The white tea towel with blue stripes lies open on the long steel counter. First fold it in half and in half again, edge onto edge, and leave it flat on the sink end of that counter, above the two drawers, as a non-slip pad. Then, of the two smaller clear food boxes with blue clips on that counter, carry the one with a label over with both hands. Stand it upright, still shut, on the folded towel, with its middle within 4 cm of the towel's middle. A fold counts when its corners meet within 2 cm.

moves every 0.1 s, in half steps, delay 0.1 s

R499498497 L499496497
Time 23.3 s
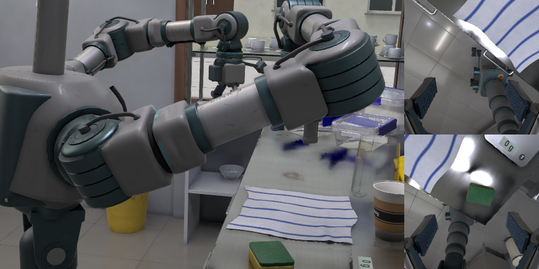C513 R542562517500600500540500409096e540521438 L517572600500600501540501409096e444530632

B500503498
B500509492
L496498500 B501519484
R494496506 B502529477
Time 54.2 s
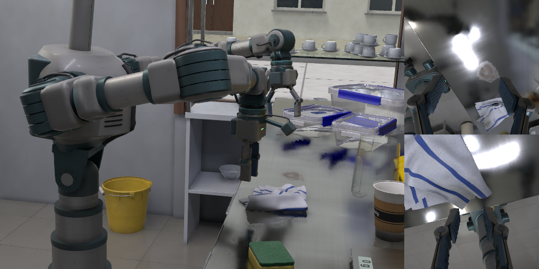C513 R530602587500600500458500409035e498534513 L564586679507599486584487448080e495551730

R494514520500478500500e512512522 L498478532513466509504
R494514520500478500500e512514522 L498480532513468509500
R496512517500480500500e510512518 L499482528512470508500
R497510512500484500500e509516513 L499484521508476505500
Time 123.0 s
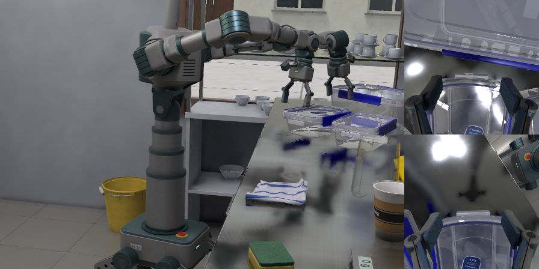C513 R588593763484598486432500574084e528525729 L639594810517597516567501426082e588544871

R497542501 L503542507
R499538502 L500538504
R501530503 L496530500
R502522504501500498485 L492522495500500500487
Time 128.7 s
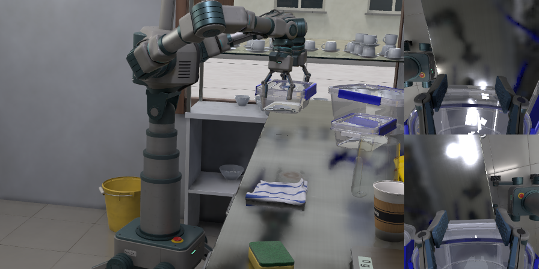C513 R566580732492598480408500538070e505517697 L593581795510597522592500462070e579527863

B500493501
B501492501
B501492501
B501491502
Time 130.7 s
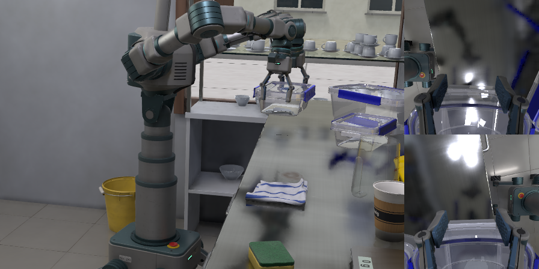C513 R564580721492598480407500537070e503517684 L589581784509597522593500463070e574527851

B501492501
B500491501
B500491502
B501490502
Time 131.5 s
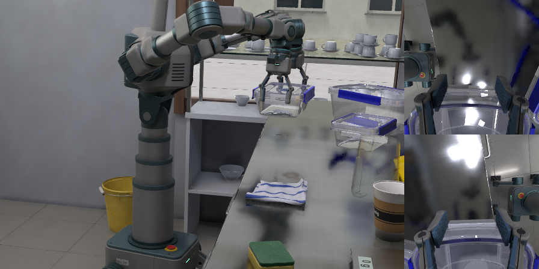C513 R562580714492598480407500536070e502517677 L587581778509597523593500464070e571527845

B501492501
B501492501
B500493501
B500495501
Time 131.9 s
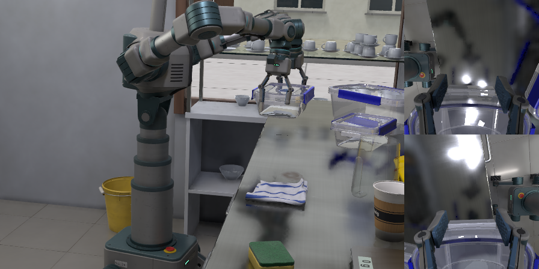C513 R562580711492598480407500536070e501517674 L586581775509597523593500464070e570527842

hold
B500499500
B500499500
B500498501
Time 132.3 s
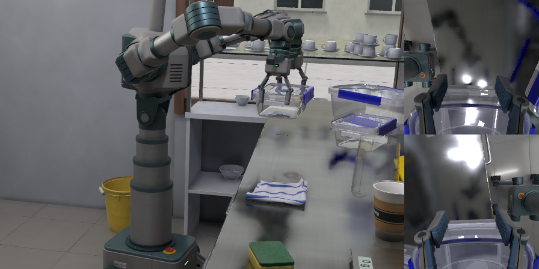C513 R561580709492598480406500535070e501517673 L585581773509597523593500464070e569527841

B500497501
B501495501
B501493501
B501492501
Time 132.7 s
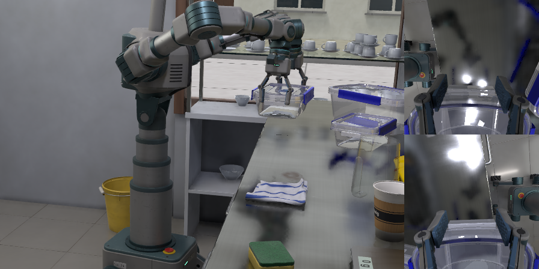C513 R561579709492598480406500535070e501517671 L585581773509597522594500465070e569527840

B500491501
B501491502
B501490502
B501490502
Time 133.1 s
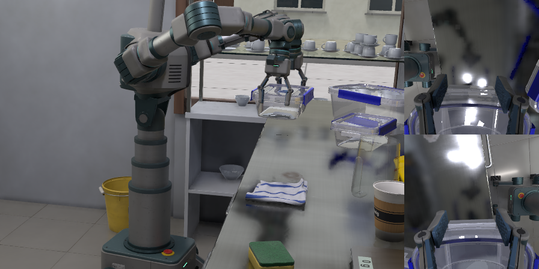C513 R560580705492598480406500535070e500517668 L584581770509597523594500465070e568527837

B501490502
B501490501
B500491501
B500491502
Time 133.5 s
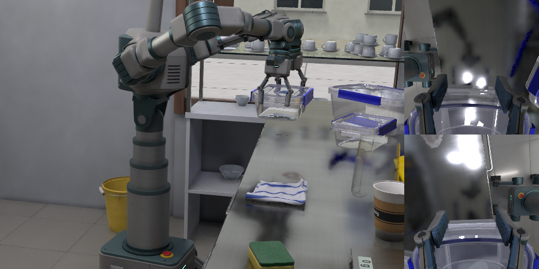C513 R560580702492598480406500534070e500517664 L583581766509597523594500466070e566527833

B501492502
B501493501
B500495501
B500496501
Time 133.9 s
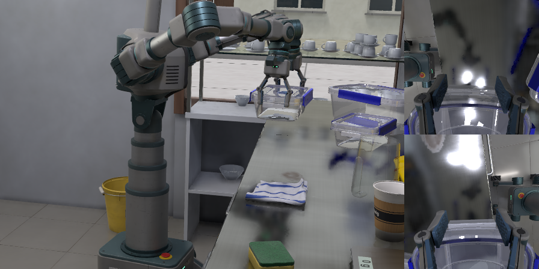C513 R559580698493598480406500534070e499517661 L582581763508597523594500466070e565527830

hold
hold
B500499500
B500497500
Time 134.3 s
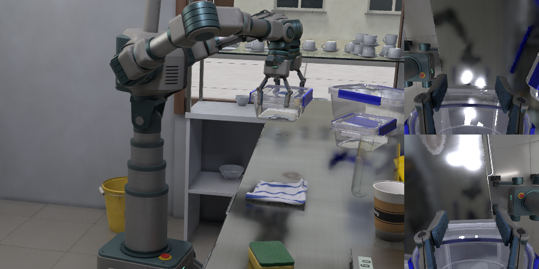C513 R559580698493598480406500534070e499517660 L582581762509597523594500466070e565527830

B501495501
B501494501
B501493501
B500492501
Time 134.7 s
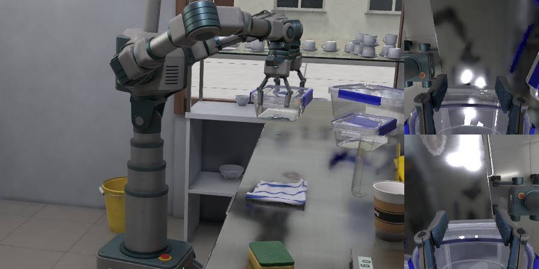C513 R559579697493598479406500534070e499517659 L582581761508597523594500466070e564527828

B501491502
B501490502
B501490502
B501490502
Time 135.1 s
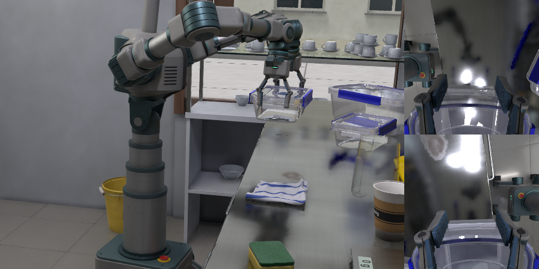C513 R558579693493598480406500533070e499517655 L581581758508597523594500467070e563527825

B501490501
B500490501
B500491502
B501492502
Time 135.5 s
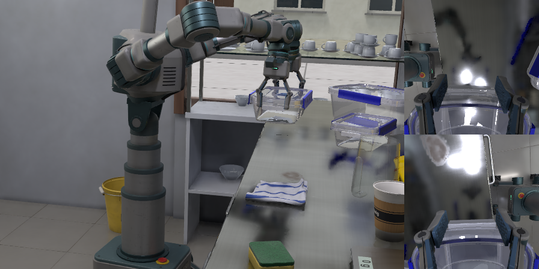C513 R557580689493598480406500533070e498517651 L580581754508597523594500467070e562527821

B501493501
B501495501
B500497501
B500498500
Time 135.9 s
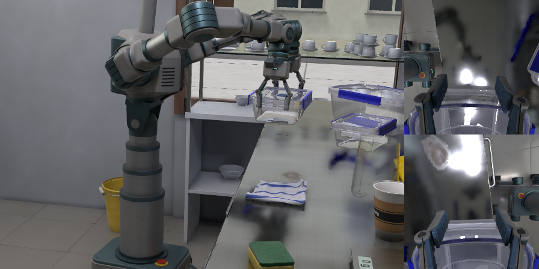C513 R557580687493598480405500532070e498517648 L579581752508597523595500468070e561527819

hold
B500499500
B500497501
B500495501
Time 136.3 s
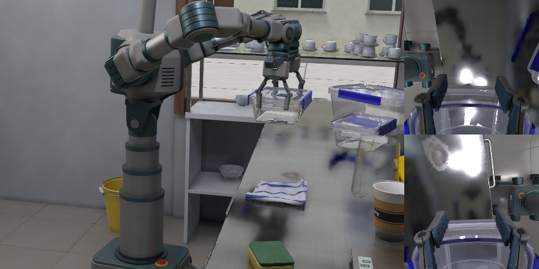C513 R557580686493598480405500532070e498517648 L579581751508597523595500468070e560527818

B501494501
B501493501
B501492501
B500491502
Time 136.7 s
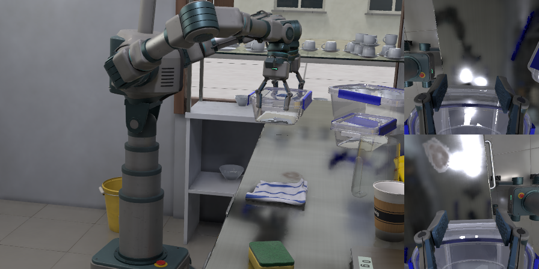C513 R556579685493598479405500532070e497517646 L578581750508597523595500468070e560527816

B501490502
B501490502
B501490501
B501490501
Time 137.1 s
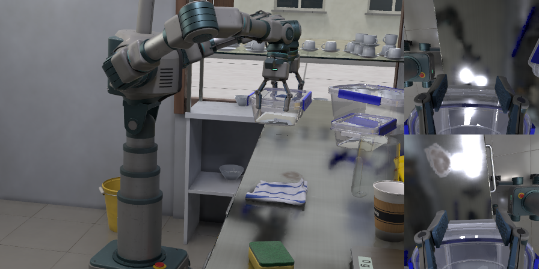C513 R556580681493598479405500531070e497517641 L577581746508597523595500468070e558527812

B501490502
B500491502
B500492501
B501493501
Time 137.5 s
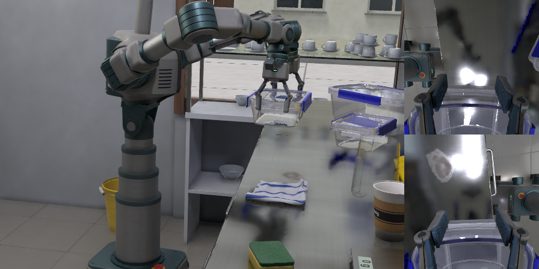C513 R555580677493598480405500531070e496517637 L576581742508597523595500469070e557527809

B501494501
B500495501
hold
hold
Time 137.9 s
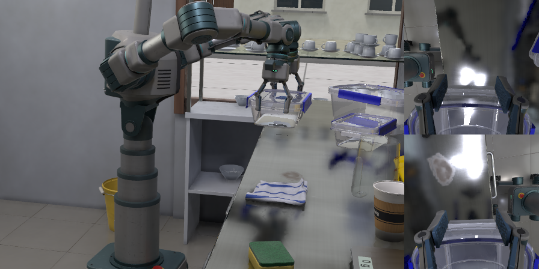C513 R555580675493598480405500531070e496517635 L576581740508597523595500469070e556527807

B501499500
B501498501
B500496501
B500494501
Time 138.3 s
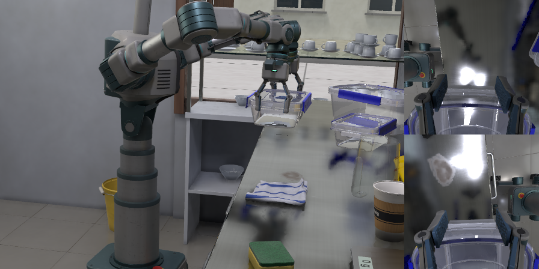C513 R555580675493598479405500531070e496517635 L576581740508597523595500469070e556527806

B501493501
B501492501
B500491501
B500490502
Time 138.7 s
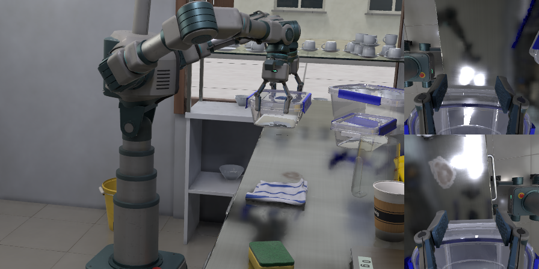C513 R554580672493598479405500530070e496517631 L575581737508597523595500470070e555527803

B501490502
B501490502
B501490502
B501491502
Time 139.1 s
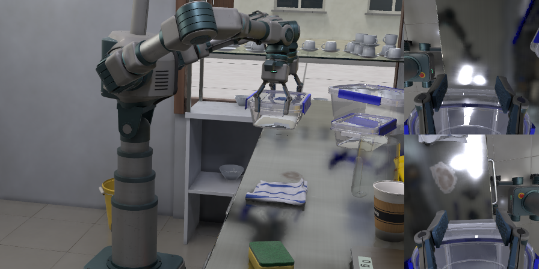C513 R554580668494598479405500530070e496517628 L574581734508597523595500470070e554527800

B501491501
B501492501
B501493501
B500494501
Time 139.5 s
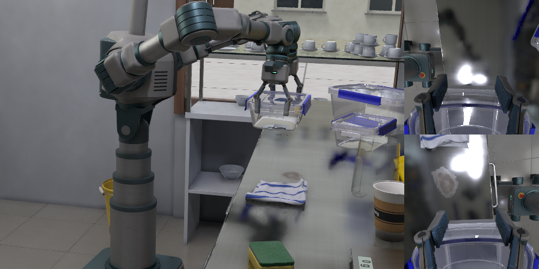C513 R553580665494598479404500529070e495517624 L573581730507597523596500471070e553527796

B500495501
hold
hold
B500499500
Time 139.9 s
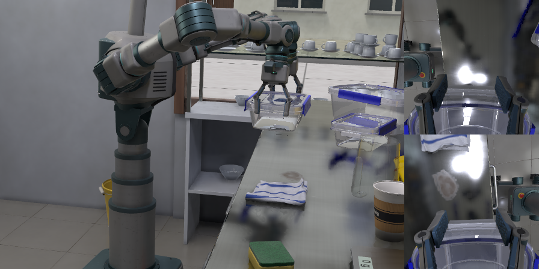C513 R553580663494598480404500529070e495517623 L573581729507597523596500471070e552527795

B500497500
B500496501
B501495501
B501493501
